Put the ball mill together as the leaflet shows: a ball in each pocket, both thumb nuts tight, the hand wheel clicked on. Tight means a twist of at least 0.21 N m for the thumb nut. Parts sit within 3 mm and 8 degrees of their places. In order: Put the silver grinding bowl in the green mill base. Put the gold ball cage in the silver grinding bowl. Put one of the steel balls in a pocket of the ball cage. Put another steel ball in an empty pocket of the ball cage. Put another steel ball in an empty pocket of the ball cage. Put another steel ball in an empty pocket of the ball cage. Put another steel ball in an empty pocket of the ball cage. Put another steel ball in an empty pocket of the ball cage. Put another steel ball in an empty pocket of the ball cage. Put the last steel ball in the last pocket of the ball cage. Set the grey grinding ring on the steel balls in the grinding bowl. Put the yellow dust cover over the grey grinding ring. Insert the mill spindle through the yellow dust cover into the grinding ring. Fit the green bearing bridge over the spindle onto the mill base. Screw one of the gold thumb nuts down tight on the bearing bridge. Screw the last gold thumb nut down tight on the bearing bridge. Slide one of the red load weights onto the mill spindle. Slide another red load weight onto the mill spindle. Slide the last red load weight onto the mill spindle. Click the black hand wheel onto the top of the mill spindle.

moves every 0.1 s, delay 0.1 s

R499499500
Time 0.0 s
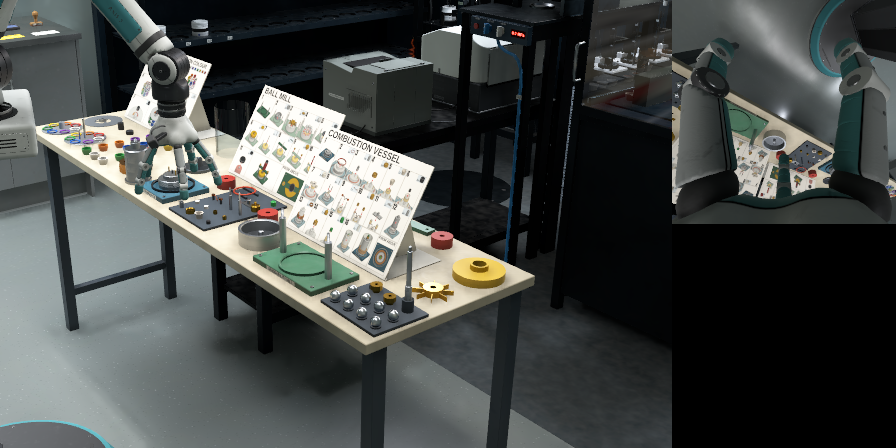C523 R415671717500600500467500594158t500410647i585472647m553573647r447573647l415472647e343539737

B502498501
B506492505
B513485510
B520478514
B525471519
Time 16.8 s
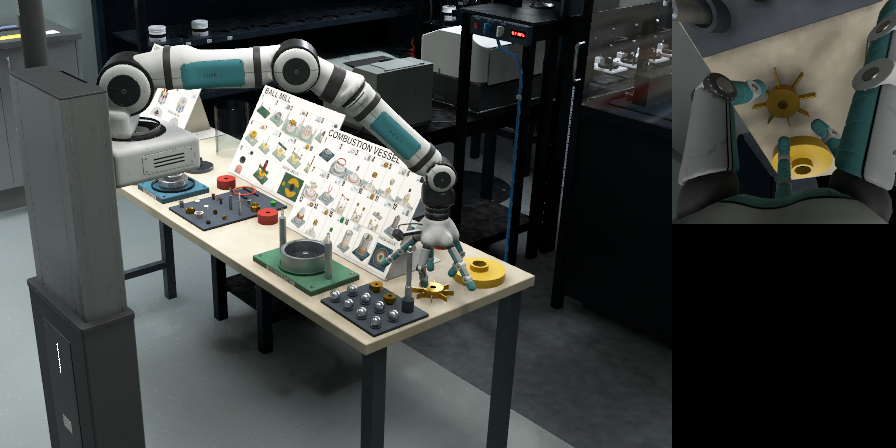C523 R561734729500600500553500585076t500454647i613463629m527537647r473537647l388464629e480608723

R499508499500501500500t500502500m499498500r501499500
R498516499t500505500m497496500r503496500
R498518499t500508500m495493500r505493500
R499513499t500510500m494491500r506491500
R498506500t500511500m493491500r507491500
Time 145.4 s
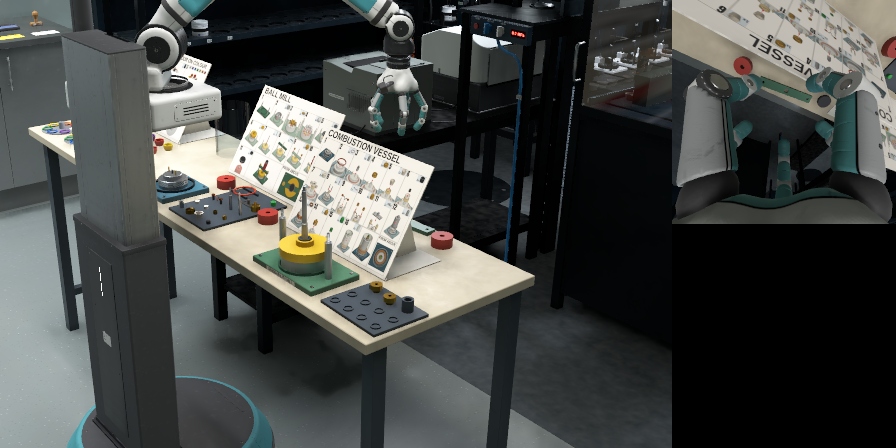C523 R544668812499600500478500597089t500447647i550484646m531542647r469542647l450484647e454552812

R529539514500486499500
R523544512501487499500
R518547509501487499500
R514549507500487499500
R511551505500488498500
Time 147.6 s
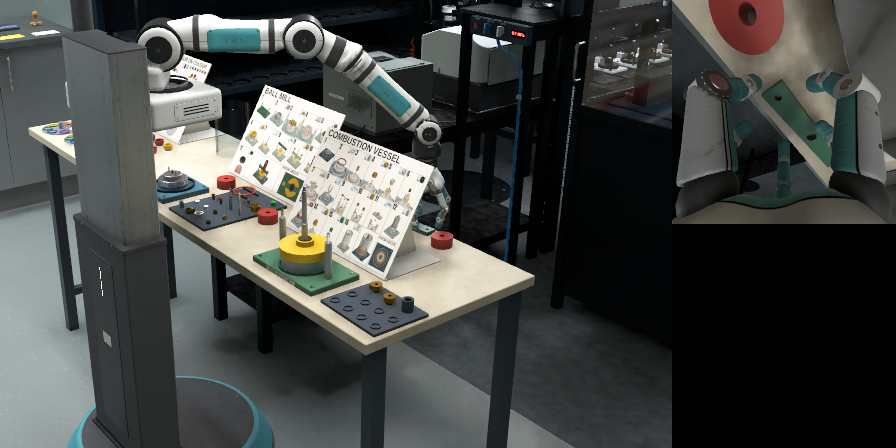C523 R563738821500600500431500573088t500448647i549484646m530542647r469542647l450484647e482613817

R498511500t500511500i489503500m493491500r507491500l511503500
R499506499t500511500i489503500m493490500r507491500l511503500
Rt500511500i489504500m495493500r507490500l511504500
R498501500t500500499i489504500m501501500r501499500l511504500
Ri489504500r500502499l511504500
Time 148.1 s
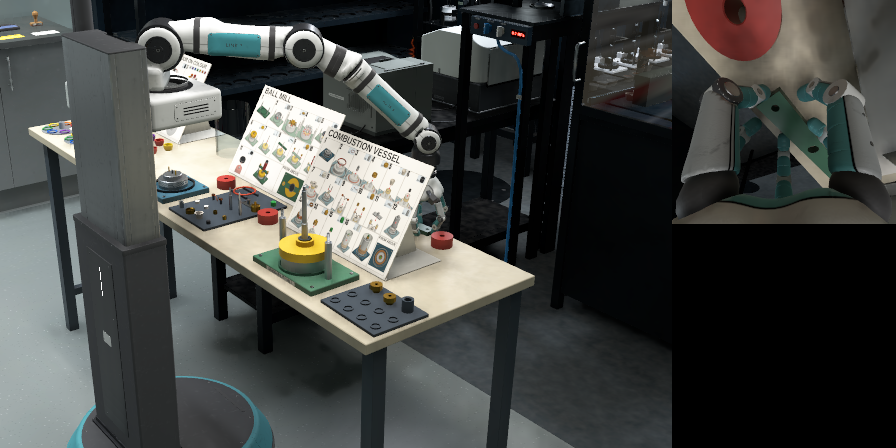C523 R563743821500600500431500573062t500462647i535489647m524532647r477531647l465488647e482618817

Rt500498499i488504500l512504500
Ri489503500l512504500
Rt500505499i496501497m494494498r506493498l504501497
Rt500511497i490503493m490487495r511486495l509503493
Rt500514495i484505489m486482492r514482492l515505489
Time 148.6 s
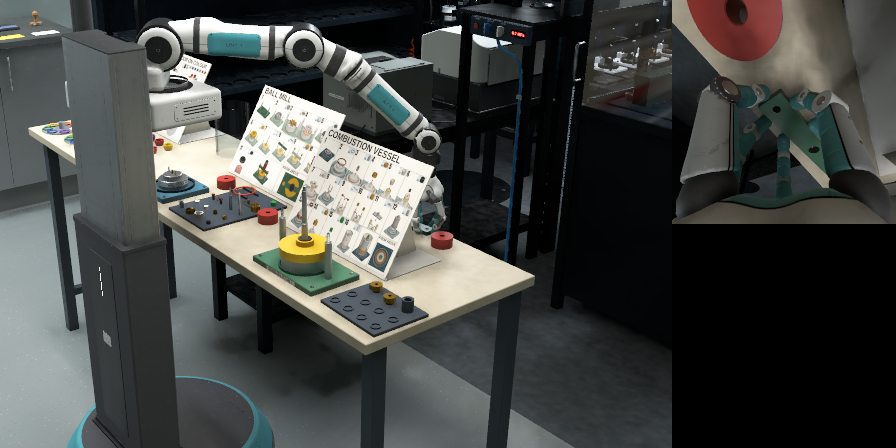C523 R563743821500600500431500573063t500462646i523493648m524533646r477532646l477493648e482618817

Rm488487494r513486493l515504491
Ri484502492m488492496r513491495l515501493
Ri484500492m487496496r514495495l516499492
Ri484499492l516498492
Ri484498492m486496496r515496495
hold
Ri483497492m485497496r516496495l516497493
hold
Ri483496492m484498496r517497495l516495493
R499497500
R499487500
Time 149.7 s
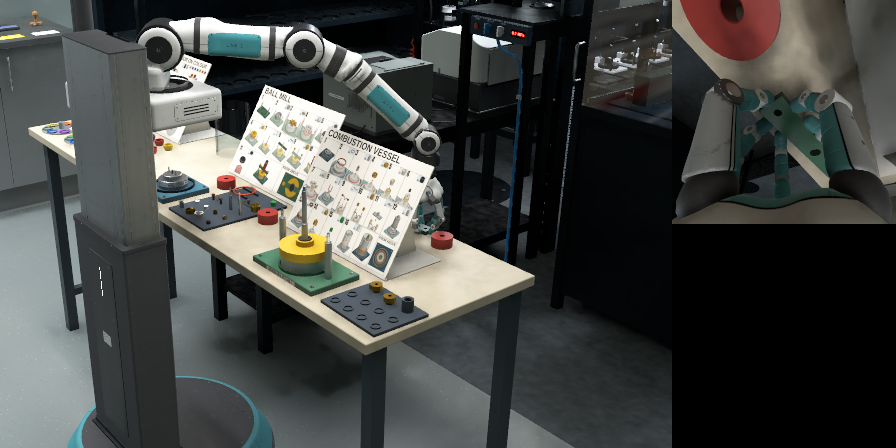C523 R563743821500600500431500573048t500467644i522495644m522523644r478522644l478495644e482618817

R499474500i483495492m483498495r518498495l517494492
R498460499500501500500
R497449499i482494492m482498495r520498494
R497443497
R496443496
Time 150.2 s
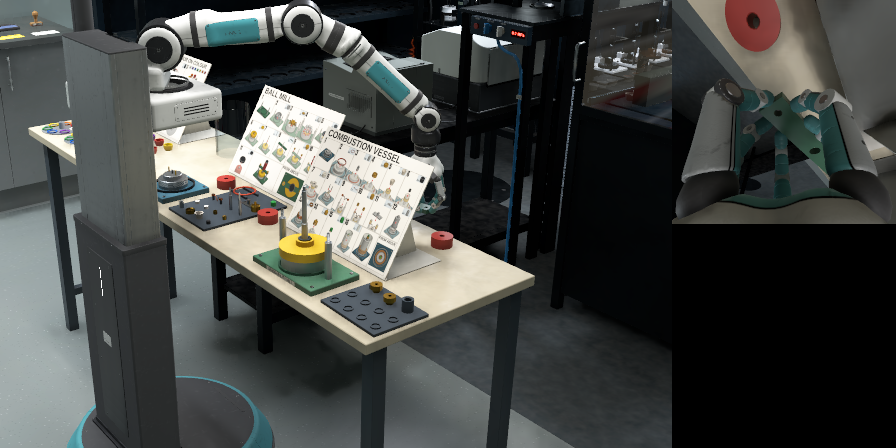C523 R562725821501600500432501573049t500468644i522494644m522524645r478523645l478493644e481603817

R494444494500501501500i483494492m481499494l517494492
R492445493
R491445490500501501500
R489446488
R486448484501501501500
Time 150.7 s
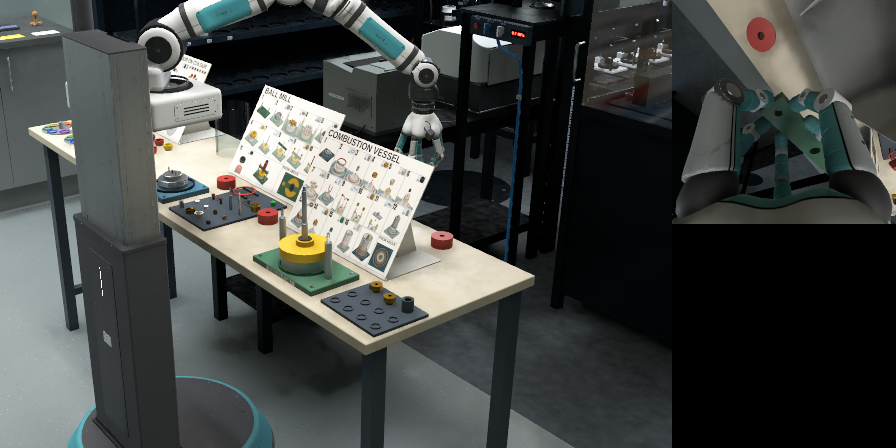C523 R559695817501600499433501574049t500468644i522493645m522524645r478523645l478492644e473579815

R482451480
R478455475500501501500
R475460471
R471468466501501501500
R468477462
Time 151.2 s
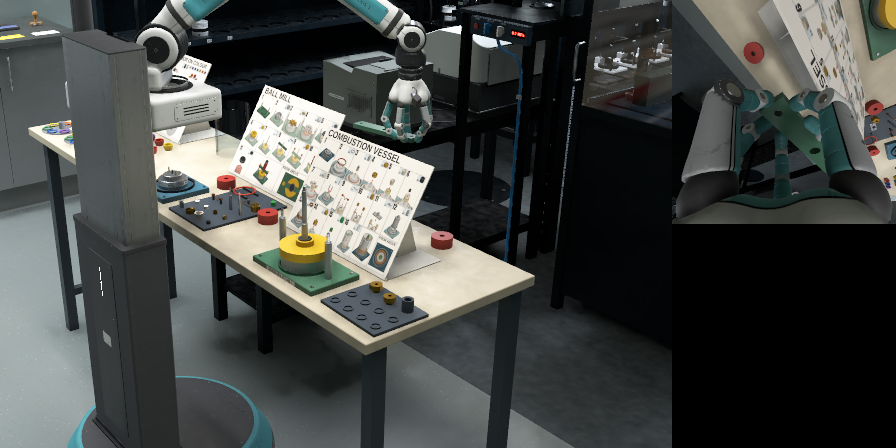C523 R548671803501600500434501575049t500468644i522493645m522524645r478523645l478492645e460559809

R466486460500501501500i482495492m481498494l516495493
R464493459500501501500
R464497458500501501500
R464498458500501501500
R464499458500501501500
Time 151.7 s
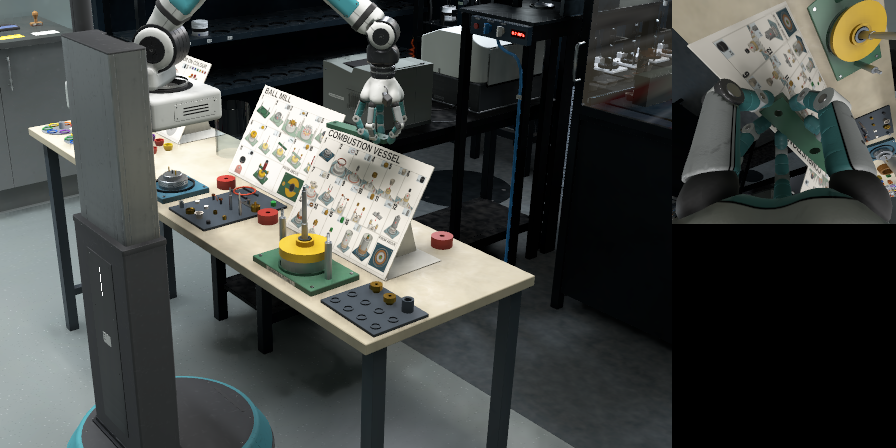C523 R529666781501600500436500577049t500468644i522492645m522524645r478523645l478492645e447547801

R464500458
R464501458500501501500
R464503458
R464508459500501500500
R466514461
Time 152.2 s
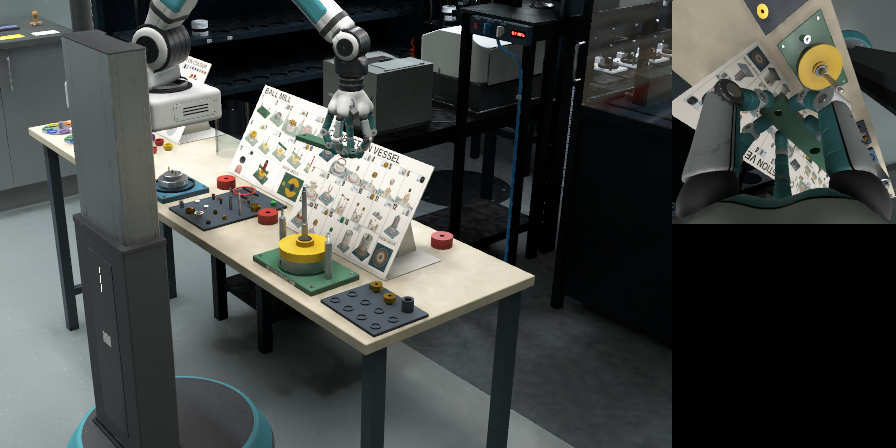C523 R509668757500600500437500578049t500468644i522492645m522524645r478523645l478491645e437543793

R470523466500501501500
R476530472
R485529484
R493523494
R498512500
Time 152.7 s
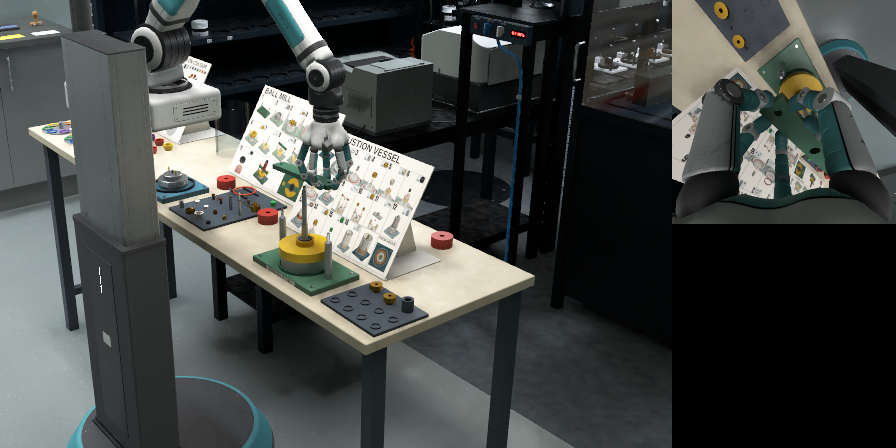C523 R497682743500600500438500578049t500468644i522492645m522524645r478523645l478491645e437546783

hold
hold
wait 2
R499499501
hold
hold
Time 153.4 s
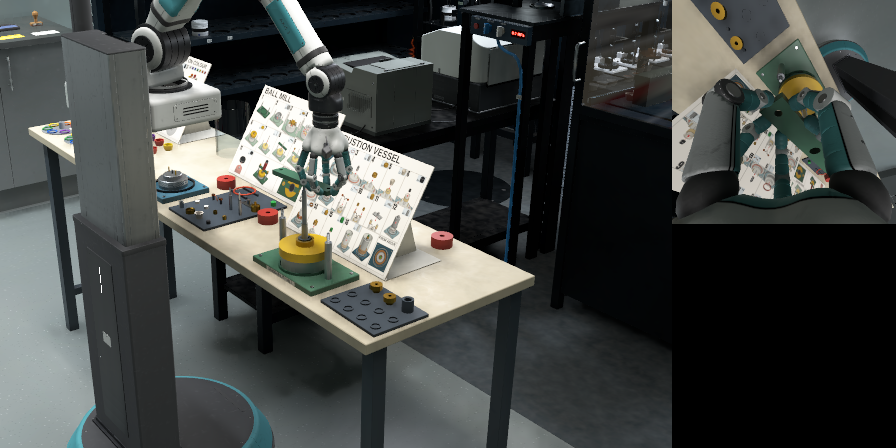C523 R497684743500600500438500578049t500468644i522492645m522525645r478523645l478491645e439547782

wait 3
R499498501
R499498501501500501500
hold
R499499501501500500500
hold
hold
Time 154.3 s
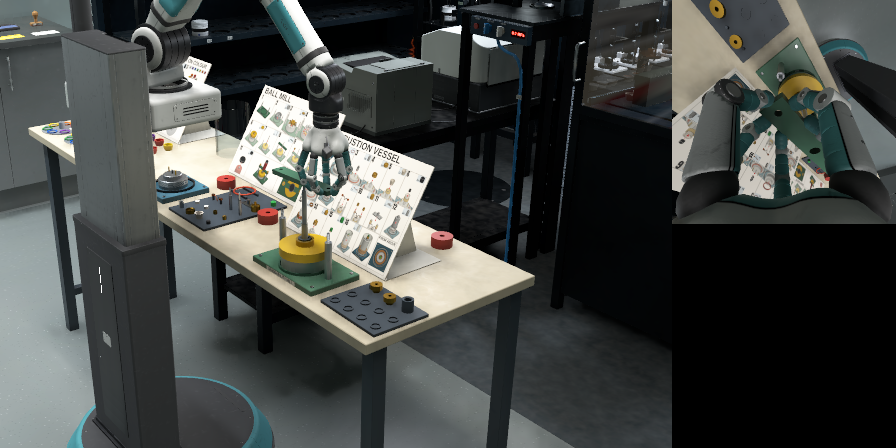C523 R497684743500600501438499578049t500468644i522492645m522524645r478523645l478491645e439547782

R499502501t500507498i483496492r520497493l516496493
R499507501501500501500
R499509501502501501500
R499509501502501501500
R499509501502500501500
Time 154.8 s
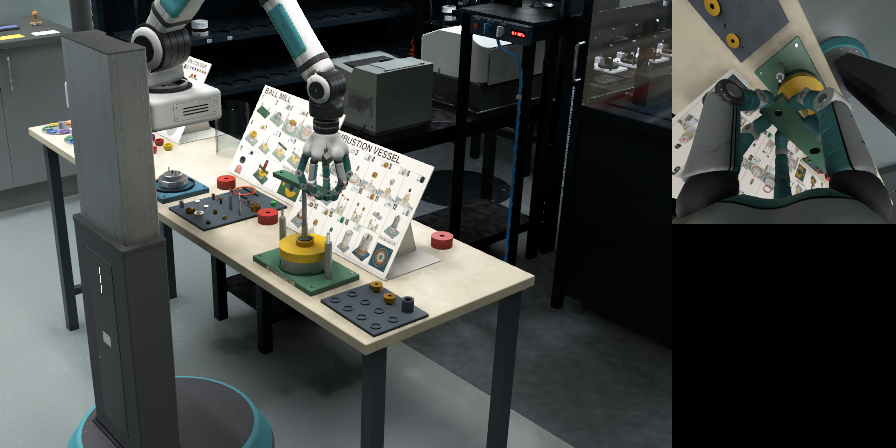C523 R497688743499600502439498579049t500468644i522492645m522524645r478523645l478491645e441549780

R499510501502500501500
R499516500
R499522500
R499526501
R499526501
